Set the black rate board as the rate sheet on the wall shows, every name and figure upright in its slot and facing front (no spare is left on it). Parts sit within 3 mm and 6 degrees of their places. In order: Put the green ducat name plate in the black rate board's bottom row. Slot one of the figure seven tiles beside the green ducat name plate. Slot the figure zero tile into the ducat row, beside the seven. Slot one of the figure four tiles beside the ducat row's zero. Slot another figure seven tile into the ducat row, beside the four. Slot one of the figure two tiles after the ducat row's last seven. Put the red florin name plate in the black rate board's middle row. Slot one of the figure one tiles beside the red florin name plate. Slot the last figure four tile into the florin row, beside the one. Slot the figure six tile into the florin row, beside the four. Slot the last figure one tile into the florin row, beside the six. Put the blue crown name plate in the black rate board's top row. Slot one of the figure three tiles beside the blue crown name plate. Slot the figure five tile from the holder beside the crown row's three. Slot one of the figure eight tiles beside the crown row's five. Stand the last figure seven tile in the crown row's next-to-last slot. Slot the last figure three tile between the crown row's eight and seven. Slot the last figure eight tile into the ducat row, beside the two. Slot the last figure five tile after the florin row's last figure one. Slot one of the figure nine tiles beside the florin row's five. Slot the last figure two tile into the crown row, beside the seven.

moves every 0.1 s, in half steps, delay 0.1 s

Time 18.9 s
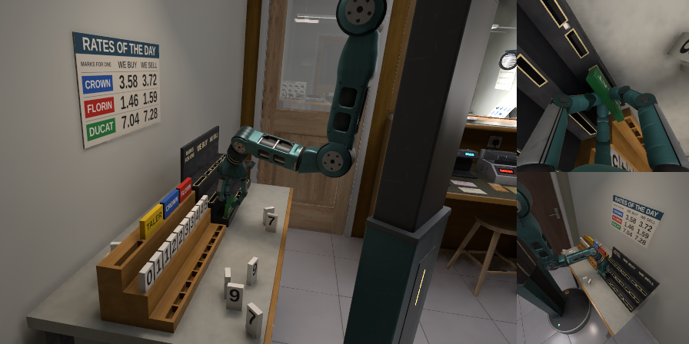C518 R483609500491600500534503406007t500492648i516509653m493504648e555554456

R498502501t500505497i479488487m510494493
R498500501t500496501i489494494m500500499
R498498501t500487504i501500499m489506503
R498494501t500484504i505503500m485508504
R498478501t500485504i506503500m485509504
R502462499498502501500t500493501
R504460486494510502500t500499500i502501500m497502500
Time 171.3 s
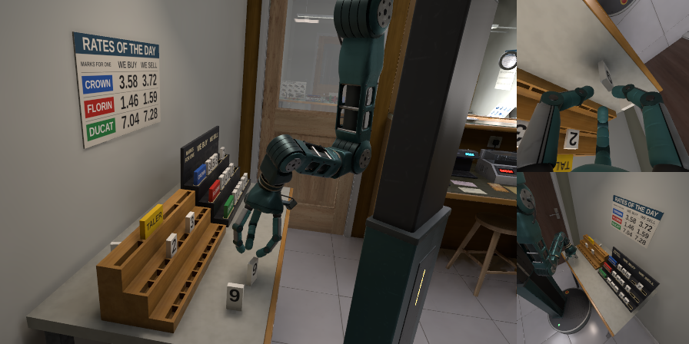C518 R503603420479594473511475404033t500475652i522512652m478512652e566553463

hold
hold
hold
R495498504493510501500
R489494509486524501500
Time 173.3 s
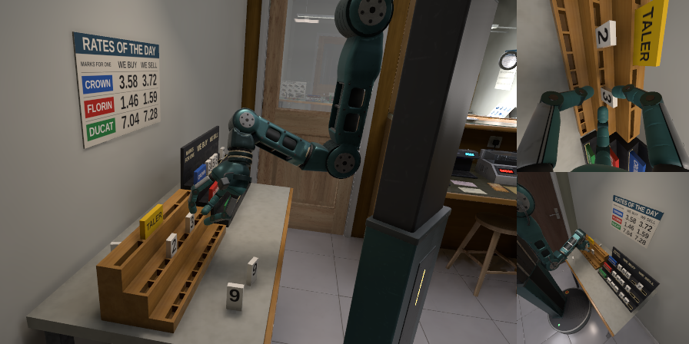C518 R471589437446584498442464573033t500475652i522512652m478512652e556554455

R444480527463588473500
R443484525462588472500
R442486526462590472500
R441488529465590472500
R443490531465588472500
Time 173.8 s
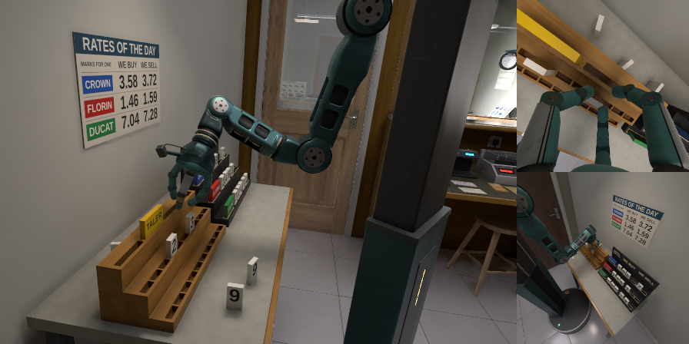C518 R456585444471596502512502599033t500475652i522512652m478512652e539552456

R443490531463588473500
R443494531462588472500
R441500529462588469500
R440508530463584466500
R443526528468578459500
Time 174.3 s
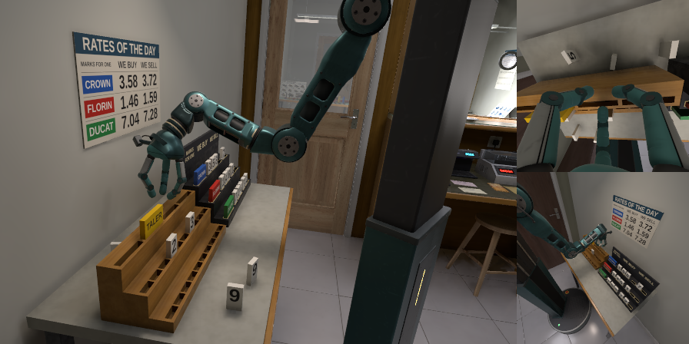C518 R441584452493598482581516556033t500475652i522512652m478512652e524547461

R452546526474568454500
R470570517485552456500
R487586506493536459500
R499578498500522472500
R503556498503510485500
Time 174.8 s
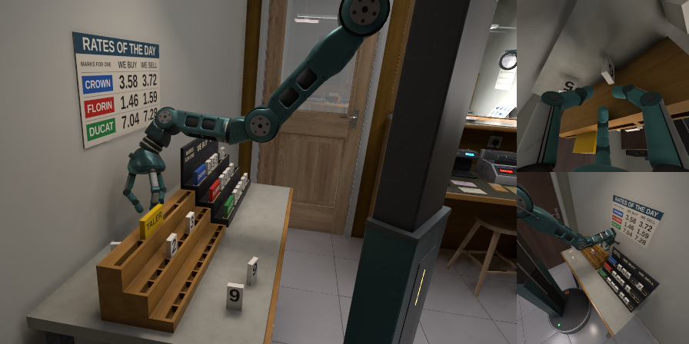C518 R433599456517592464598485510033t500475652i522512652m478512652e506536465

R504530499503502495500
R504512499
R502502499503500500500
R500500500
hold
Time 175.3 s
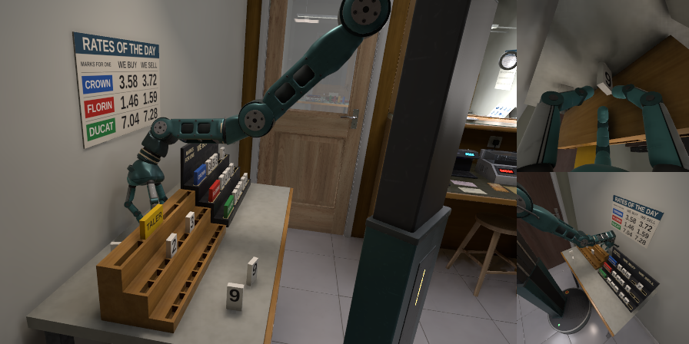C518 R434605455520592465598481507033t500475652i522512652m478512652e502533465

hold
R499496508498502507500
R498494522498506514500
R499490544503508520500
R497488564513510520500
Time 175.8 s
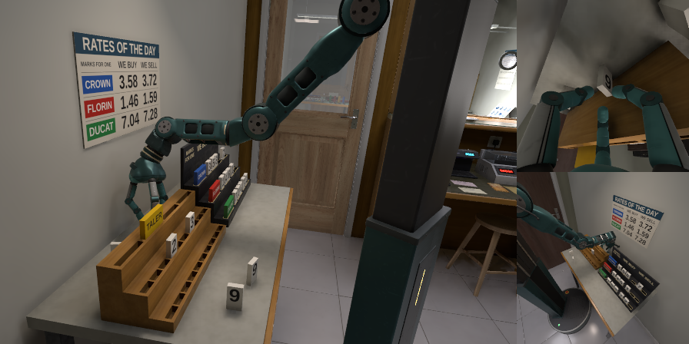C518 R433604458513593465599487505033t500475652i522512652m478512652e505535466

R499490585529508510500
R499494598542504497500
R502502596548500487500
R507510582549498484500
R508514555537496486500
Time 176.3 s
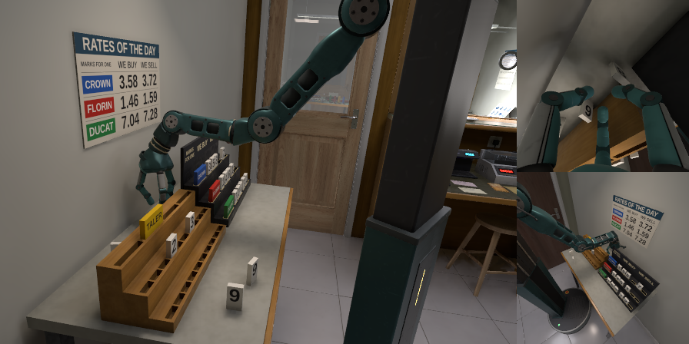C518 R433603482511599494599489498033t500475652i522512652m478512652e508537468

R508516529525496490500
R503510510513498494500
R501506502
R500502500
hold
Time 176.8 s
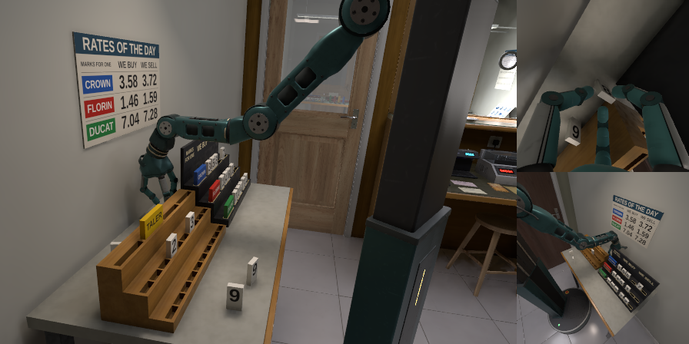C518 R434605488517598510599483498033t500475652i522512652m478512652e505535467

R500498500500498500500
R498488497504498505500
R497474493510494512500
R496452483523484520500
R494434474534470524500
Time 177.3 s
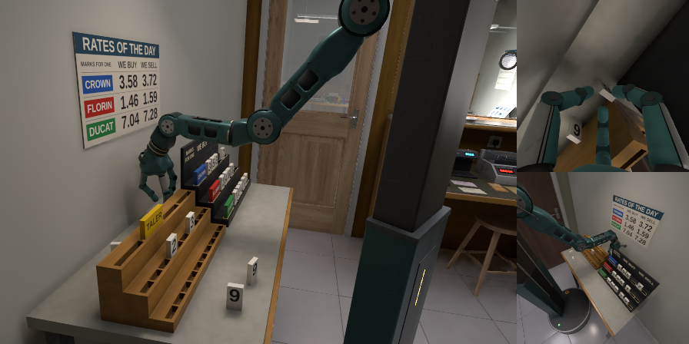C518 R433602487511598516599489500033t500475652i522512652m478512652e508537466

R497430467543450519500
R500438464550432511500
R507454467553422499500
R513470472552418489500
R517482473550416483500
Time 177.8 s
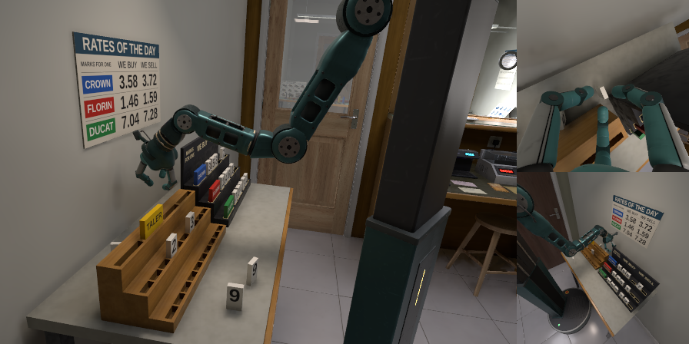C518 R433586480481584551587489549033t500475652i522512652m478512652e523546457

R520488471548416480500
R522490470548416480500
R523490474547416478500
R524492476545416477500
R524492476545416477500
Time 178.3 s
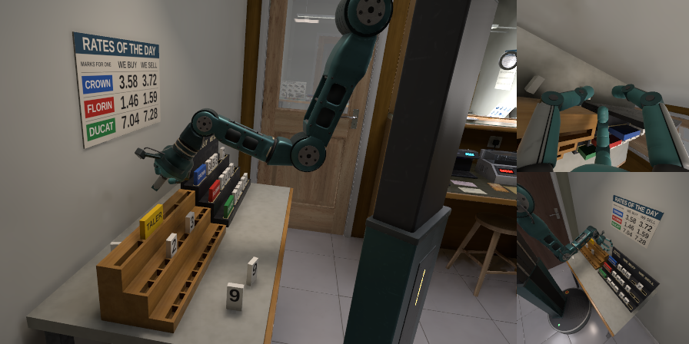C518 R438582473451565558527448581033t500475652i522512652m478512652e534550455

R524494476545416477500
R523494474545416477500
R521494475545416477500
R521496475545416477500
R521498478547416478500
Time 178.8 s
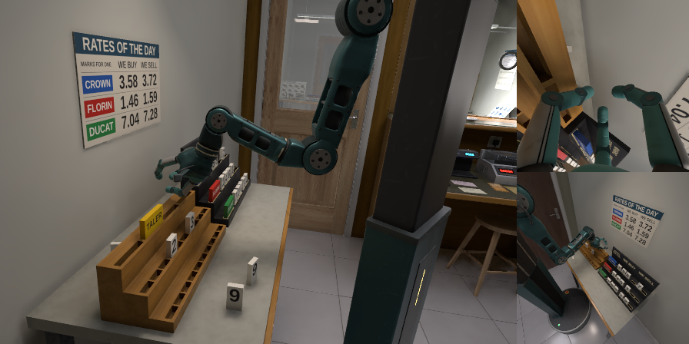C518 R443581466426558535460421547033t500475652i522512652m478512652e542552455

R520500477547416478500
R520504477547416478500
R520506477547416478500
R521508475547416475500
R523506474547416475500
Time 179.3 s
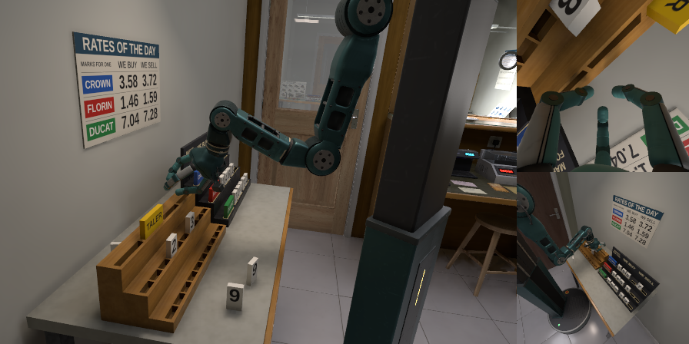C518 R449582459425566502437428472033t500475652i522512652m478512652e544552455

R522506473546418474500
R520508471546418471500
R519508469547418470500
R519508469547418470500
R522510470548420467500
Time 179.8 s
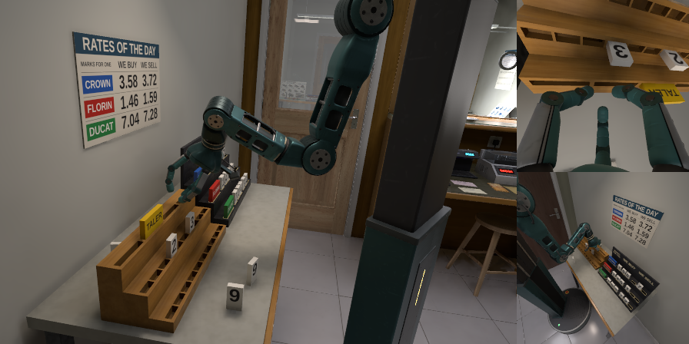C518 R455584451450585485470467411033t500475652i522512652m478512652e540552453

R522512470547422465500
R519516472543428468500
R514518476536436471500
R512526483525454480500
R508534491514474489500
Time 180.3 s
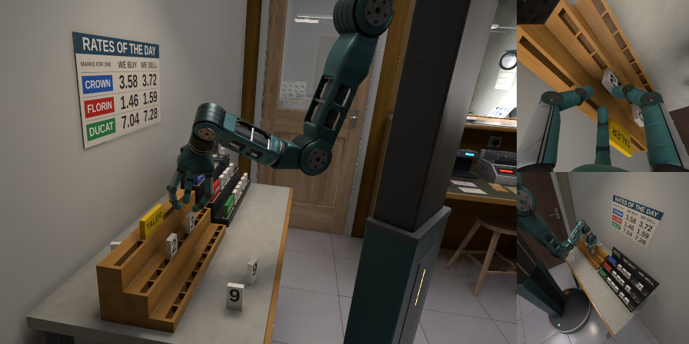C518 R461588444483599499528504404033t500475652i522512652m478512652e536551448

R505538496506490495500
R502534499
R500522500
R500510500
hold
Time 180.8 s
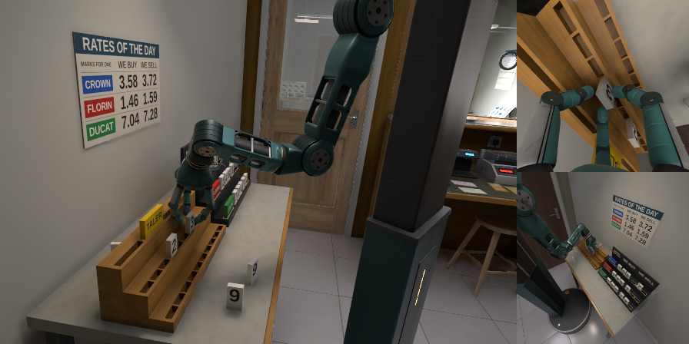C518 R461596444486599502535507407033t500475652i522512652m478512652e537551448

hold
Rt500502500i498499500m502499500
Rt500508500i493496500m507496500
Rt500512500i490494500m510494500
Rt500502499i498499499m502499499
Rt500504498i494496497m507496497
